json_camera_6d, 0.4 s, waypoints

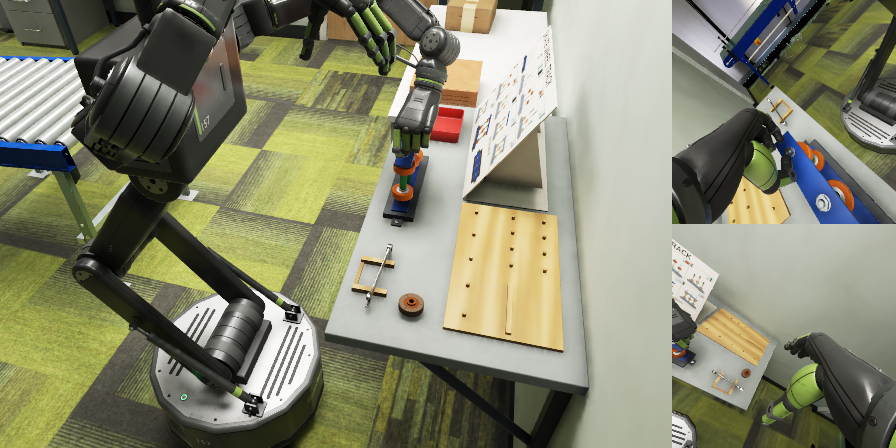R 14 -235 739, 3 74 67, 96 16 -22, 96, tips 15 -12 123, 21 106 124, 4 106 125, -13 107 122, -28 104 102. L 150 -153 1131, 3 74 67, 48 -60 64, 11, tips 17 -28 106, 17 -65 108, 6 -43 74, -10 -41 66, -22 -39 59. Base. Camera 1599, -3 -75 -67
{"right": {"position": [0.014, -0.235, 0.739], "rotation": [0.274, -0.648, 0.711, 0.961, 0.161, -0.223], "gripper": 0.096, "thumb": [0.015, -0.012, 0.123], "index": [0.021, 0.106, 0.124], "middle": [0.004, 0.106, 0.125], "ring": [-0.013, 0.107, 0.122], "little": [-0.028, 0.104, 0.102]}, "left": {"position": [0.150, -0.153, 1.131], "rotation": [-0.874, -0.307, 0.376, 0.485, -0.599, 0.637], "gripper": 0.011, "thumb": [0.017, -0.028, 0.106], "index": [0.017, -0.065, 0.108], "middle": [0.006, -0.043, 0.074], "ring": [-0.010, -0.041, 0.066], "little": [-0.022, -0.039, 0.059]}, "base": [0.000, 0.000, 0.000]}

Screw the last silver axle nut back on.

{"right": {"position": [0.014, -0.235, 0.739], "rotation": [0.274, -0.647, 0.711, 0.961, 0.161, -0.223], "gripper": 0.096, "thumb": [0.015, -0.012, 0.123], "index": [0.021, 0.106, 0.124], "middle": [0.004, 0.106, 0.125], "ring": [-0.013, 0.107, 0.122], "little": [-0.028, 0.104, 0.102]}, "left": {"position": [0.151, -0.152, 1.134], "rotation": [-0.981, 0.152, -0.122, -0.192, -0.654, 0.731], "gripper": 0.011, "thumb": [0.017, -0.028, 0.106], "index": [0.017, -0.065, 0.107], "middle": [0.006, -0.044, 0.074], "ring": [-0.010, -0.041, 0.066], "little": [-0.021, -0.039, 0.059]}, "base": [0.000, 0.000, 0.000]}
